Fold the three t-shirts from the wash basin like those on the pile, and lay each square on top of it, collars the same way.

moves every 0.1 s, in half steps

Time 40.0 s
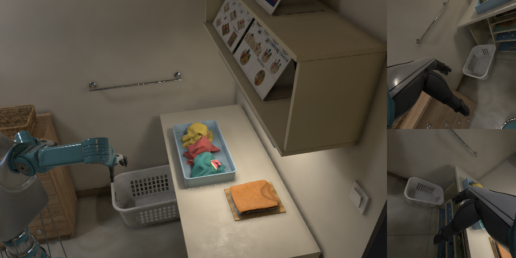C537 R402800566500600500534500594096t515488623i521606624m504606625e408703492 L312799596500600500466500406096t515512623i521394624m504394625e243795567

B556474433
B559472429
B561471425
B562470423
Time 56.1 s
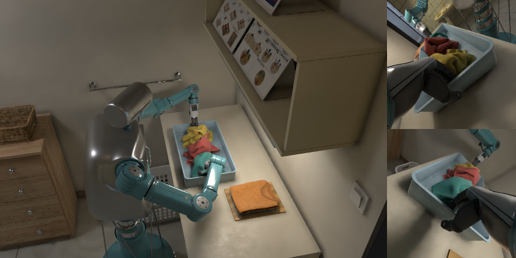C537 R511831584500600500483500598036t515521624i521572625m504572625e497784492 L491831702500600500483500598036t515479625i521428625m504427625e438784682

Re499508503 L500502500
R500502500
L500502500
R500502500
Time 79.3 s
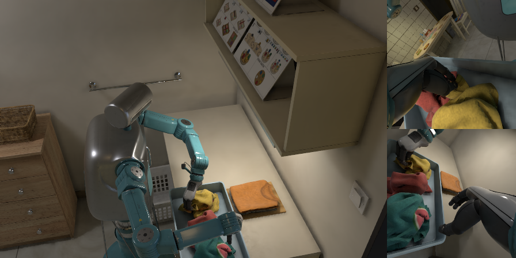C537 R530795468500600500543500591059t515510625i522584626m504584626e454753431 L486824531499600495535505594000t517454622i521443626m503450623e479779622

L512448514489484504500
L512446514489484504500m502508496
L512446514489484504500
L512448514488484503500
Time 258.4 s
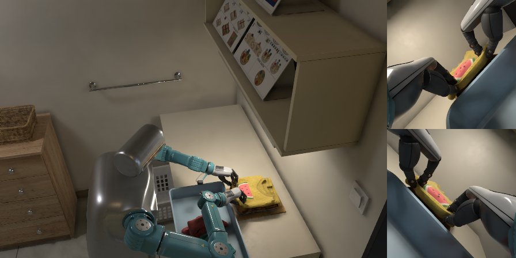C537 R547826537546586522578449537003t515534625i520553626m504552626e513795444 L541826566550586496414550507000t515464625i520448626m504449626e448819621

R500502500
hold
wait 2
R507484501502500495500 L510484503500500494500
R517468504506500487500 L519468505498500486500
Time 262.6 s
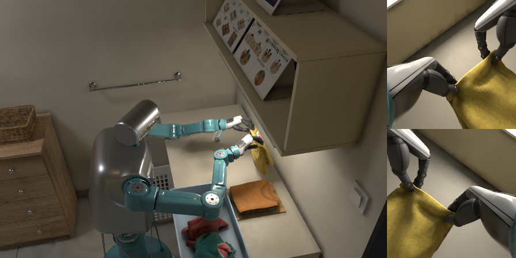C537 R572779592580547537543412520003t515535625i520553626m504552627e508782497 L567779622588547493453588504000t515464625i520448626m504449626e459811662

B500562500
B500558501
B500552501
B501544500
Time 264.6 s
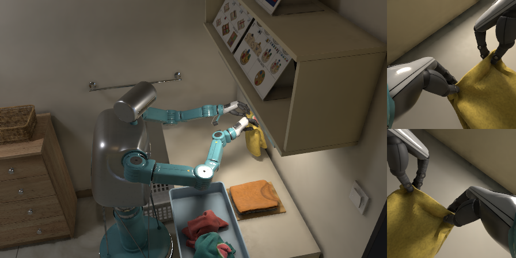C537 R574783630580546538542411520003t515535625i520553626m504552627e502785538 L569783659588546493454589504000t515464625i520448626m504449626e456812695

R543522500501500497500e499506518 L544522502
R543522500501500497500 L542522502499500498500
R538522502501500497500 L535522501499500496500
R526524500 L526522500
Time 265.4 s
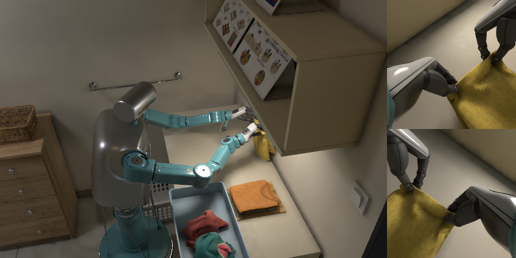C537 R585792630581544538540410519003t515535625i520553626m504552627e500789544 L580791659589544492456590503000t515464625i520448626m504449626e460815685

R482516499 L484516498501500502500
R477516496499500503500 L477516496
R474514495 L474514495501500502500
R474514493e499504481 L474514495501500502500
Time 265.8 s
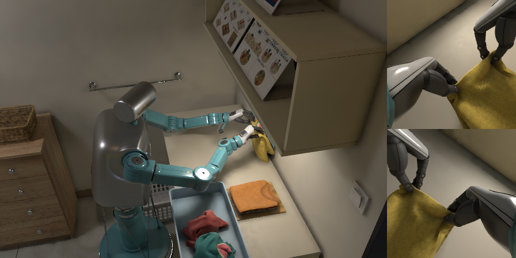C537 R582795630581545538541411519003t515535625i520553626m504552627e500792541 L576795659589545492455589504000t515464625i520448626m504449626e456818686

R472516494499500503500 L474514495501500504500
R474516493 L474514495
R474516495499500503500 L474514495499500503500
R474514495499500503500 L474514495499500503500
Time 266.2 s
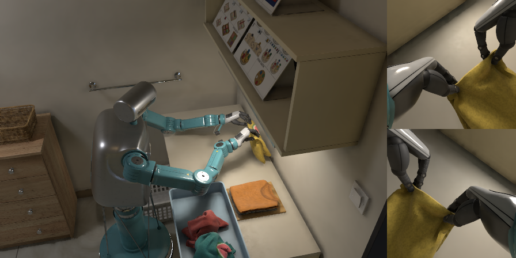C537 R575799628580547537542412520003t515535625i520553626m504552627e499793537 L570798658588547493453588504000t515464625i520448626m504449626e452821688

R472512494497500503500 L473514496500500504500
R472512494498500505500 L470514495500500504500e480506519
R473514496 L472516494500500506500
R474514495498500505500 L472514494
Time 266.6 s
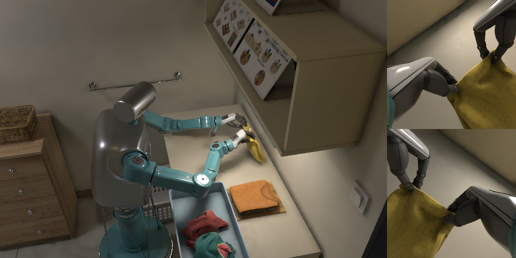C537 R569802627579550537545413521003t515535625i520553626m504552627e499795534 L564801657586550493450587504000t515464625i520448626m504449626e448823691

R473514496e499498487 L472512494501500504500
R470514495497500503500 L470514495501500504500
R470514495498500505500 L470514495500500506500
R468516496497500508500 L469518493501500508500
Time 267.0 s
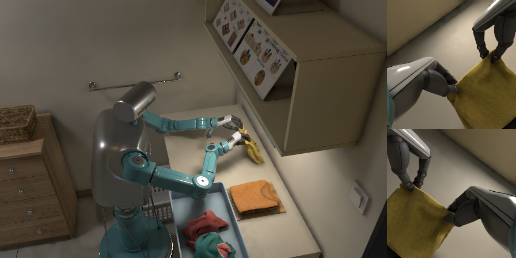C537 R564804626577552536547415523003t515535625i520553626m504552627e498795532 L558804656585552493448585504000t515464625i520448626m504449626e444824693

R468516496497500508500 L469518493501500508500
R466518496497500508500 L467520494499500509500
R465520495497500508500 L465520495500500511500
R465520495495500509500 L465520495502500510500
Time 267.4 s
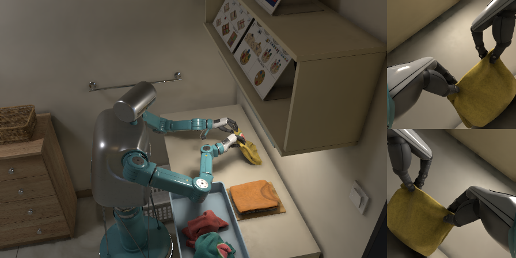C537 R556809625574558535553419525003t515535625i520553626m504552627e497797529 L550809654581558493442581505000t515464625i520448626m504449626e439826695

R467520494495500509500e499500492 L465518493502500510500
R467522494496500510500 L467520492500500511500
R467522494497500510500 L469522493499500509500
R470524495497500508500 L471524492501500508500
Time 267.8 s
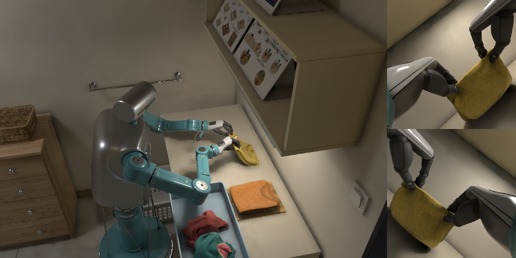C537 R549814624570564533558423527003t515535625i520553626m504552627e497798528 L543813653577564494437577505000t515464625i520448626m504449626e435827697

R471526497495500509500 L472526494502500510500
R471526497495500509500 L473526496500500511500
R473526496495500509500 L471526499500500511500
R473526496495500509500e499504496 L473526496502500510500
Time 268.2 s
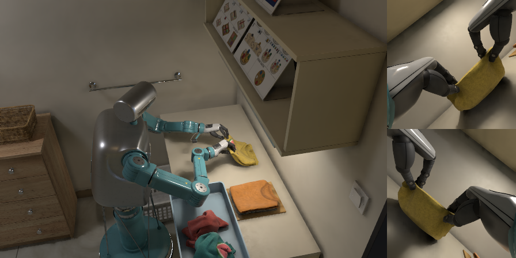C537 R543819623566569531562427530003t515535625i520553626m504552627e495801527 L537819652572569494431572505000t515464625i520448626m504449626e431827698

R474526493496500510500 L473528496502500510500
R474526493497500510500 L474526495500500511500
R474526495497500508500 L474524493500500511500
R474526495495500509500 L475524493501500508500
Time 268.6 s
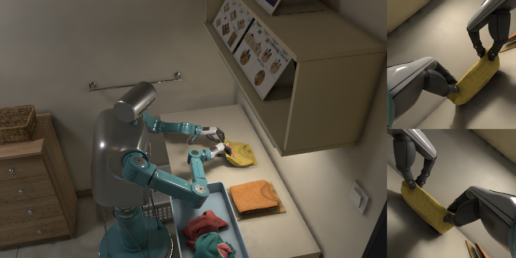C537 R537825621561574529567432531003t515534625i520553626m504552627e495802526 L531824651567574495426567506000t515464625i520448626m504449626e427828699

R476524494496500510500 L478524494501500508500
R478524494496500510500 L479524496500500511500
R481524497495500509500e498502501 L481524497500500511500e493494509
R481526497495500509500 L483524496502500510500
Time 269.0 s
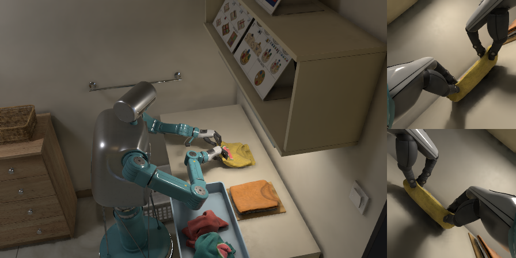C537 R533829620556578527571437533003t515534625i520553626m504552627e494804526 L527829650562578495422563506000t515464625i520448626m504449626e425828700

R482524499497500508500 L483524496502500510500
R483526496497500510500 L483526496500500511500
R484524498496500510500 L483526496500500511500
R484524498495500509500 L483524496502500510500
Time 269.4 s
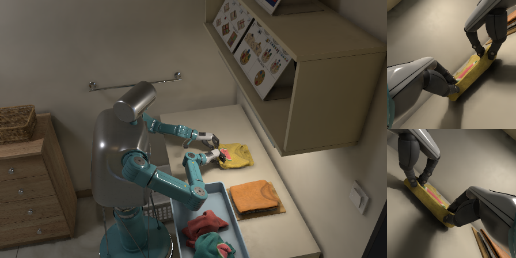C537 R528836620551583524575444535003t515534625i520553626m504552627e493805526 L523835649556583495418556506000t515464625i520448626m504449626e423829700

R485522500497500508500 L484522498501500508500
R488516498498500505500 L489514500
L496506500
hold
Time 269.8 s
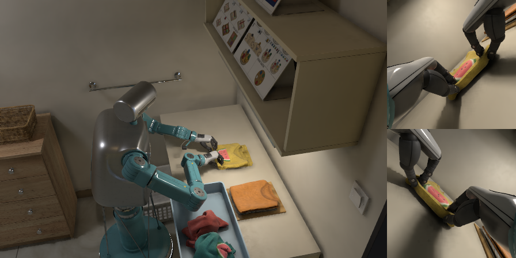C537 R526839619548585523577447536003t515534625i520553626m504552626e492807526 L521838649553585496416553507000t515464625i520448626m504449626e422829701

hold
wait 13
R500500500t502521493i500486495 L498500501t501480493
R499498498t501517495i500491496m500495497e504494500 L498498501t501485495i500509496m500504497
R497498497t500506498i500504500m500504499 L498498501t500496498i501498499m500495499
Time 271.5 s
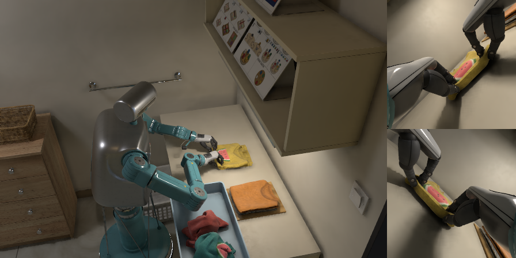C537 R526838619548585523577447536004t515533626i521551626m504552626e492806526 L520838649553585496416553507001t515464625i521448626m504449626e422829701

R497498497t500506499i500506501m500503499 L498496501t500496499m500497499
R497496497t500501498i500510499m500508499 L496496501t500503499i500493499m500492499
R495494498t500505498i500505498m500502499 L494496502t499500499i500497499m500496500
R492494497t500499498i500512497m500507499 L490498502t499506499i500491499m500490500
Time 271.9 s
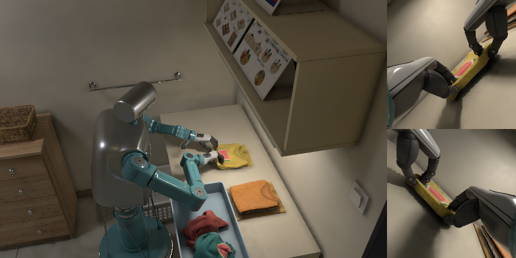C537 R525838619548585523577447536009t515534625i521558626m504558625e493806526 L520837649553585496416553507008t515465624i521442625m504442625e421829701

R489494494t500501499i500506497m500502500 L488496503t499503500i500497500m500497500
R486494493t500493499i500510498m500507500 L486494502t500508500i500493500m500494500
R486494493t500494500i500502500m500504500 L486492502t500504500i500498500m500498500
R487492494t500489501i500506502m500509500 L486492502t500508500i500493500m500493500
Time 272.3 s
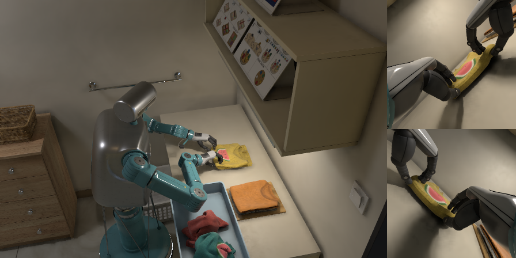C537 R522836617548585523577447536022t515530623i521568624m504565625e492806525 L516836649553585496416553507021t515471624i521435625m504435625e420828702

R489488494t500494501i500502502m500505500 L488488503501502502500t500503500i500498500m500498500
R495480493495494509500t500494500i500503501m500506500 L493480505502508510500t500506500i500494500m500494500
R501472493491488515500t500497500m500502500e517458484 L499470507503512518500t500502500i500498500m500498500
R504464494489484520500t500497500i500502500m500502500 L504464509503516523500t500504500i500496500m500496500
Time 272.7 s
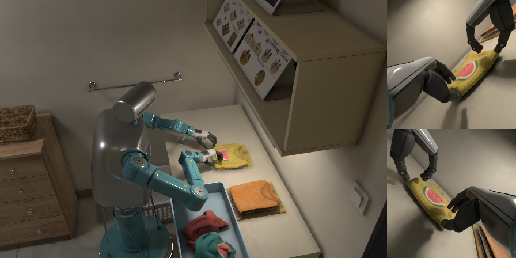C537 R521832616541589521578454543033t515523624i521571625m504571625e494802522 L515831650545589494412546513031t515476624i521430625m504430625e423824706

R506462493489484520500m500501500 L504464509503516523500
R511462496489484520500 L509464511505516522500m500498500
R520470496489484520500 L515468511505516522500
R535480501488480518500 L530476516506520519500m500499500
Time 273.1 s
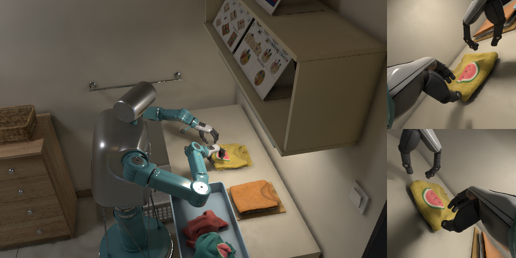C537 R523826615527595518578467554035t515522624i521572625m504572625e497792519 L516825652532594493408533523035t515478624i521428625m504428625e432814712

R552488505488478513500 L544486519507522517500
R566492508487476512500e512454504 L556494521507524517500
R573496509487476512500 L561498518507524517500
R577498508488476513500 L562500520509524516500
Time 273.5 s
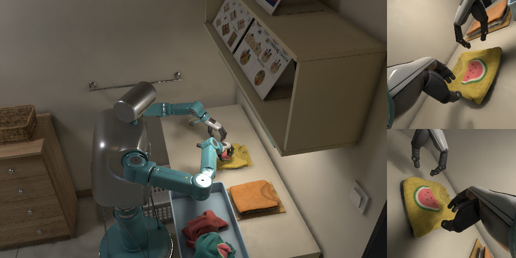C537 R537824616514598511569482570035t515522624i521572625m504572625e500783521 L528824657517598494411518542035t514478624i521428625m504428625e443807711

R576500506488476513500 L561500523508524514500
R575498504487476512500 L563500522508524514500
R572498508487476510500 L565500521508524514500
R575498509489476509500 L567500521508524514500
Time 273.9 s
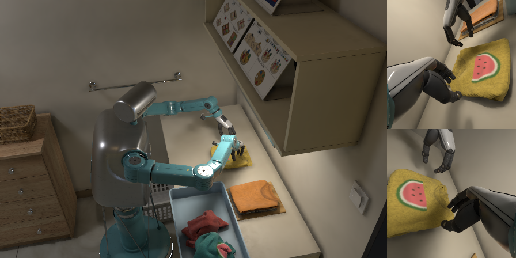C537 R552824617504600504556495582035t515522624i521572625m504572625e502778530 L541824662505600497419506558035t514478624i521428625m504428625e455800705

R571500510489478511500 L562500520508520514500
R543502506494486507500 L540500514506512509500
hold
R501500497
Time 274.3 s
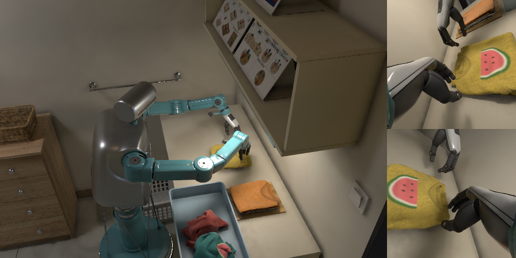C537 R559824619499600500549500587035t515522624i521572625m504572625e503777542 L548824664500600500423500564035t514478624i521428625m504428625e464794698

hold
L500502500500500500500
L500502500
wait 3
R501502497
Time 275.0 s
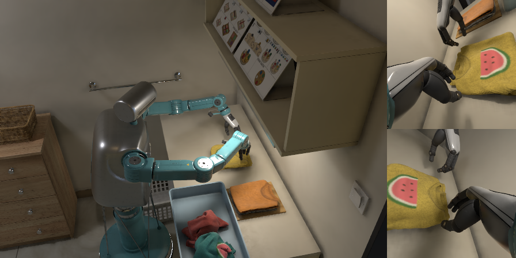C537 R560824618500600500550500587035t515522624i521572625m504572625e503777542 L547824664500600500423500564035t514478624i521428625m504428625e464794698

hold
hold
hold
R496516500498496501500 L500516500500504500500
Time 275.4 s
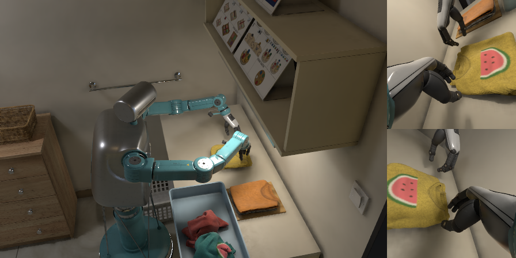C537 R560824618500600500550500587035t515522624i521572625m504572625e503777542 L547824664500600500423500564035t514478624i521428625m504428625e464794698

R493532499498490501500 L498532501500510500500
R491540499500488500500 L499538498500512500500
R493534499500488500500 L499536498500512500500
R494530496 L499532496
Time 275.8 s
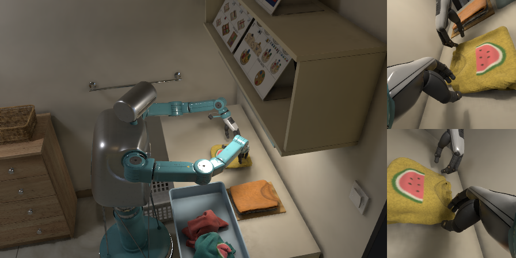C537 R558831618500600500543500590035t515522624i521572625m504572625e502781542 L547831664500600500428500570035t514478624i521428625m504428625e464797697

R497524497 L499526498
R499520498 L499522498
R500518500 L500520500
R501518502 L500520500
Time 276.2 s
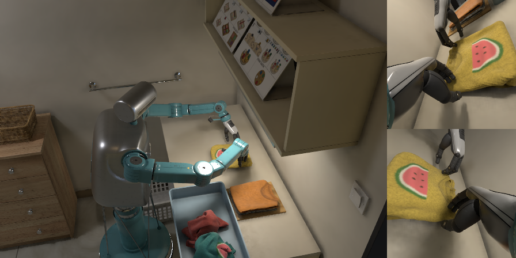C537 R558835617500600499542501591035t515522624i521572625m504572625e502784542 L547835663500600500429500571035t514478624i521428625m504428625e463799696

R501516502 L500518500
R500510500 L500512500
hold
hold
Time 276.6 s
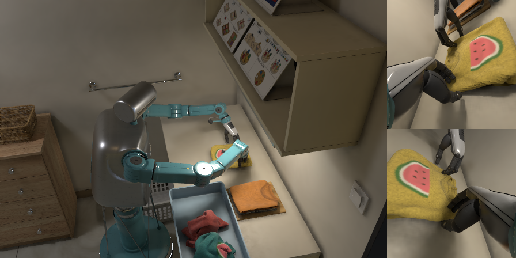C537 R558838617500600499542501591035t515522624i521572625m504572625e501785543 L547838663500600500429500570035t514478624i521428625m504428625e463800696

hold
Rt500502500i500499500m500498500 Lt501498500i500501500m500502500
Rm501500500 Li500500501m500501500
Rt501507499i500496500m500498500 Lt501493499i500503500m500502500
Rt500501500i500498500 Lt500499500i500502500m500502500
Rt500505500i500498500m500498500 Lt500496499i500503499
Rt500509498i500495499m500496499 Lt500502501i500501500
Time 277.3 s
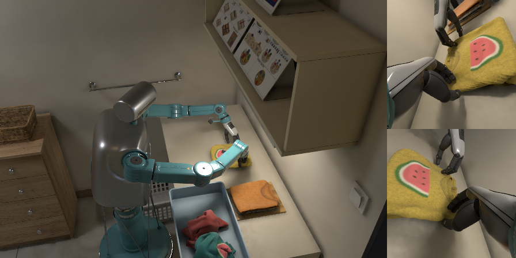C537 R558838617500600499542501591029t515526624i521569625m504570625e501785543 L547838663500600500429500570029t515474624i521431625m504430625e463800696

R501500502t501514497i500492498m500495499 Lt500498500i500502500
Rt501513497i500491498m500495499 Lt500502501i500500501m500501500
Rt501509498i500493499m500496500 L502500499t500499500
Rt500504499i500497500m500497500 Lt500493498i500504499m500503499
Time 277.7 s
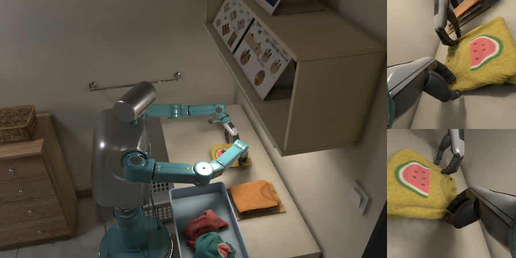C537 R558838618500600499542501591009t516539621i521561623m504565624e501785543 L547838663500600500429500570028t515474624i521432625m504431625e463800696

Rt500499500 Lt500499500i500501500m499500500
Rt499496502i500501501 Lt500495499i500505499m500501500
Rm500499500 Lt500503501i500500501
Rt500500501i500499500m500498500 Lt500499500i500503500m500504500
Rt500501500i500499500 Lt500501500i500501500m500501500
